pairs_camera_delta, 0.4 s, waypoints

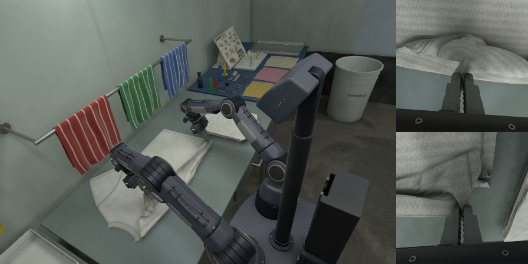R 56 37 1394, 50 80 34, 48 -58 66, 4. L -226 267 1086, 41 81 42, 48 -58 66, 4. Base. Camera 1772, -11 -78 -61

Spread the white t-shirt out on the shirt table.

R: position x=+10 y=-13 z=-18 rotation rx=+2.5 ry=-3.1 rz=+3.4 grip=-3 | L: position x=+28 y=-26 z=-46 rotation rx=+2.0 ry=-2.2 rz=+2.5 grip=-4
